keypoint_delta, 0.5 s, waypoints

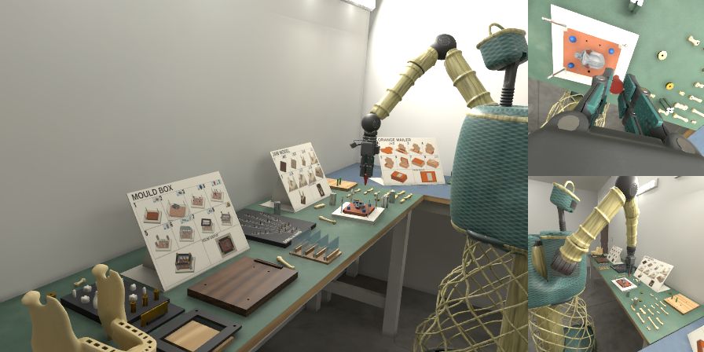R 497 441 2082, 0 100 1, 45 -1 89, 20. Base. Camera 1487, 1 22 97, 100 -4 0

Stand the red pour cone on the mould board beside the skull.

R504529418508500516491501481 B500500500
